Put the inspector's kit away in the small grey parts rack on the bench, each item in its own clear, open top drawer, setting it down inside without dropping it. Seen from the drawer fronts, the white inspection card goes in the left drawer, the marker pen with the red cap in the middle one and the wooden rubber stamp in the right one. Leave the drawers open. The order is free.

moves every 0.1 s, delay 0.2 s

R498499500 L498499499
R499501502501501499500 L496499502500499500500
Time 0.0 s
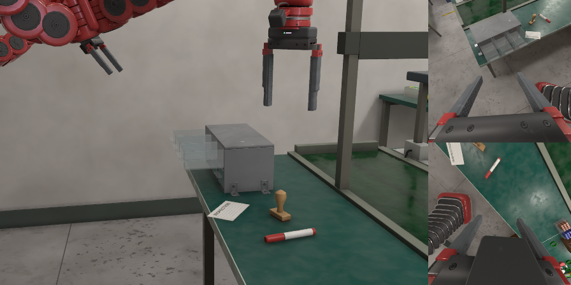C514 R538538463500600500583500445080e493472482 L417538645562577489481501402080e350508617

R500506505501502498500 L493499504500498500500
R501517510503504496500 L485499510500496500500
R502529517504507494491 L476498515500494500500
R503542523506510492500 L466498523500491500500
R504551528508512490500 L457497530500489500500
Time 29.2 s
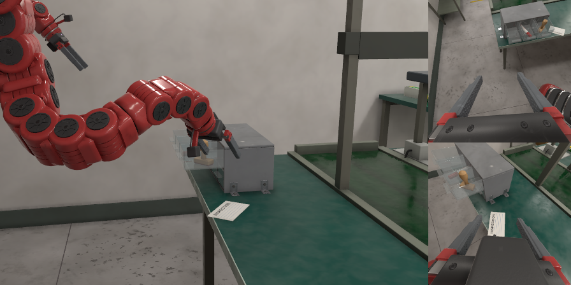C514 R508582538532567567590500457080e449551461 L383537668563577506509501400080e323504622

hold
R500502500e502503501 L499502499e500503501
R500508499e502509501 L499508499e500508501
R499516499e501517501 L500515499e500516501
R499523499e501524501 L500523499e500523500
R499530499e500530501 L500530499e501530500
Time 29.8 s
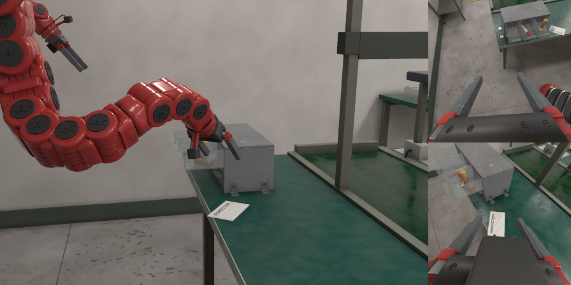C514 R508583538532567567590500457080e449551461 L383539668563577506509501400080e323505622

R500535499e500533502 L499535499e501534499
R500534500e500533502 L499534499e501533499
R499531500e501531502 L499531499e500531500
R499528499e501530501 L499529499e500530500
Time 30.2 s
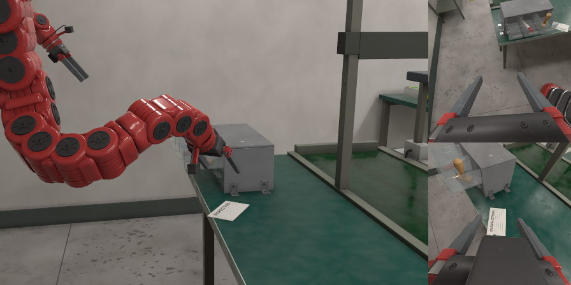C514 R508593538532567567590500457080e449560461 L383549668563577506509501400080e323514622

R499528499e501529501 L499528499e500529501
R499528499e501529501 L499528499e500529501
R499528499e501529501 L500527499e500528501
R499528499e501529501 L500528499e500529500
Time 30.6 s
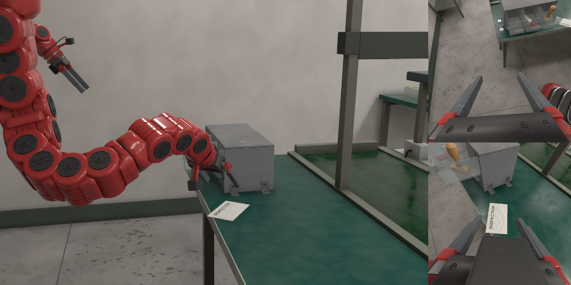C514 R508603538532567567590500457080e449570461 L383558668563577506509501400080e323523622

R500528499e501529501 L500528499e500529500
R500527499e502529501 L499527499e500529500
R500528500e502530501 L499528499e500530500
R499527500e502530501 L499527499e500529501
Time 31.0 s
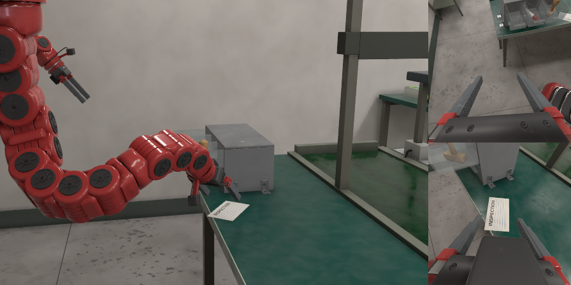C514 R508612538532567567590500457080e449579461 L383567668563577506509501400080e323532622

R499524499e503528500 L500523499e499526502
R499516499e503520500 L500516499
R500509499
L499503499
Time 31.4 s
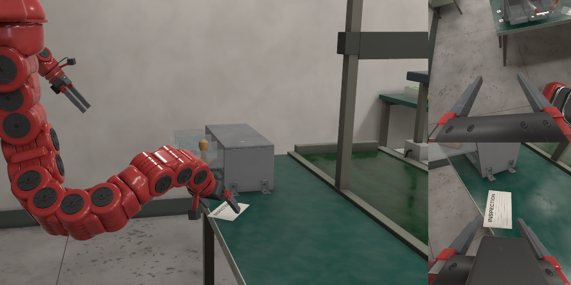C514 R508620538532567567590500457080e449588461 L383576668563577506509501400080e323542622

hold
hold
hold
R499499499502500499500
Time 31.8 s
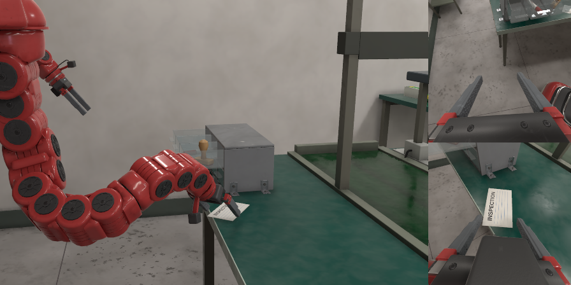C514 R508622538532567567590499457080e449591461 L383577668563577506509501400080e323544622

R499499499504500498500
R499499499508500497500
R499500499511499495500
R499500499515500493500
R499500499518500491500
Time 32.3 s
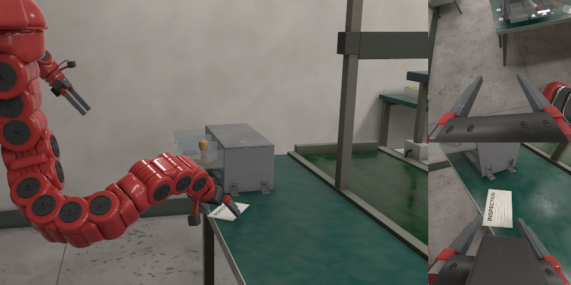C514 R508622538533564569590500457080e448592460 L383577668563577506509501400080e323544622

R498500499520500490500
R498499497520501490500
R499499497518501491500 L500499499
R498499497515501492500
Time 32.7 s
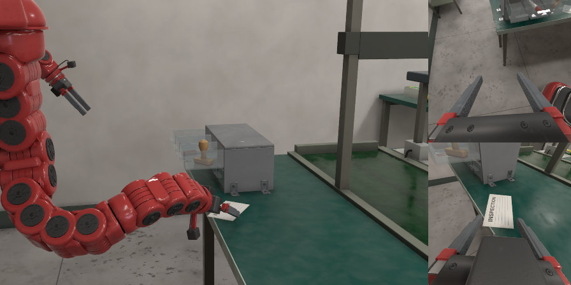C514 R507622538537548580591500458080e440602460 L383577668563577506509501400080e323544622

R498499499511501494500
R499499499508501496500
R500499499
hold
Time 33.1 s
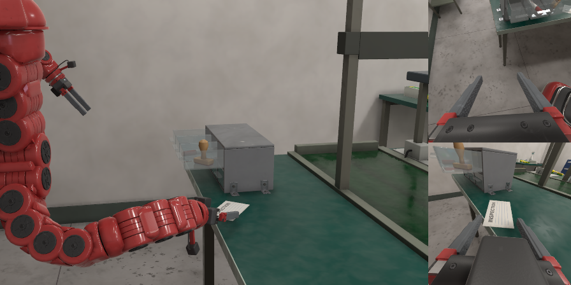C514 R507622538541530586590500457080e433611462 L383577668563577506509501400080e323544622

hold
hold
hold
hold
R499500500
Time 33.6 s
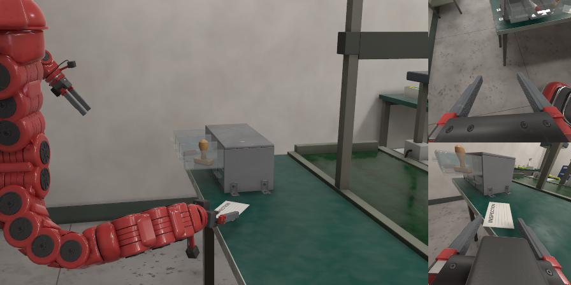C514 R507622538542526587590500457080e431613464 L383577668563577506509501400080e323544622

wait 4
R499501499
R499503499
R499505499
R499505499
R499505500
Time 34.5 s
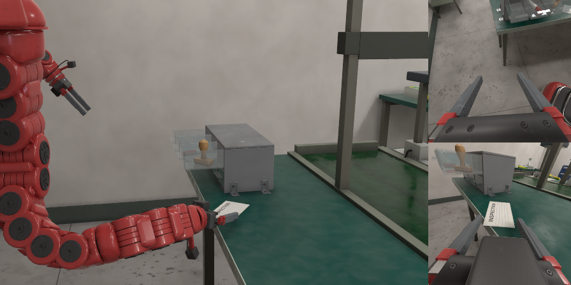C514 R507623538542526587590500457080e431613464 L383577668563577506509501400080e323544622

R500504500
R500504500
R500504500
R500499499
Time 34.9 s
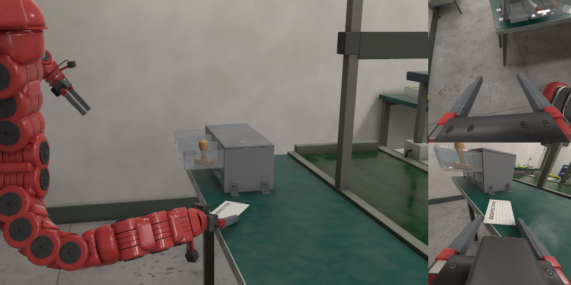C514 R507625538542526587590500457080e431614464 L383577668563577506509501400080e323544622

hold
hold
hold
hold
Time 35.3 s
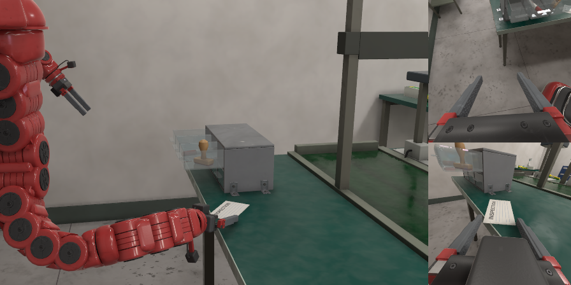C514 R507625538542526587590499457080e430615464 L383578668563577506509501400080e323544623

hold
R500499500500500500487
hold
hold
hold
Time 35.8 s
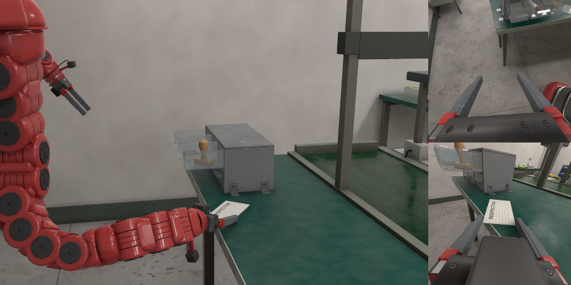C514 R507625538542526587590500457075e431614464 L383577668563577506509501400080e323544622

hold
R499499499500500500490
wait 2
R500494499499500501500
R501487499498501502500
R501475499496502503500
R501463499493503505500
